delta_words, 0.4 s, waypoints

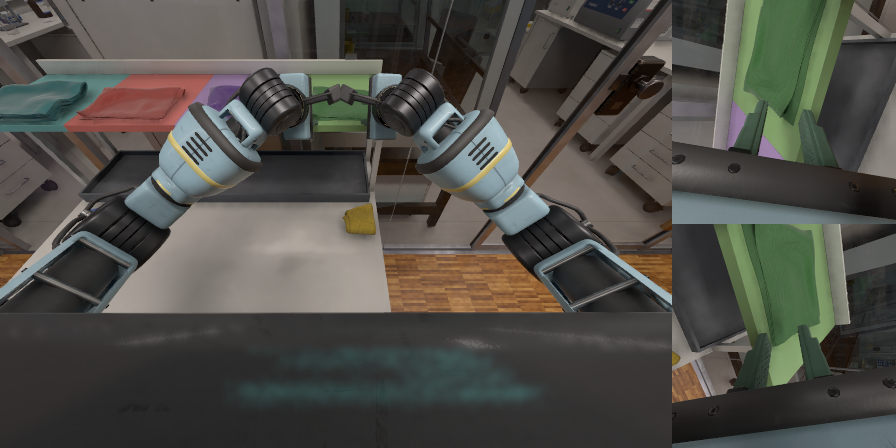R 71 273 547, -21 48 85, 0 -87 49, 31. L -54 273 548, 21 48 85, 0 87 -49, 35. Base. Head 0 52. Camera 1437, 0 78 62, 100 0 0

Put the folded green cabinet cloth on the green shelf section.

R up 1 near 5 tipaway 0 L up 1 near 7 tipaway 0 close 5 B500500500 E500500
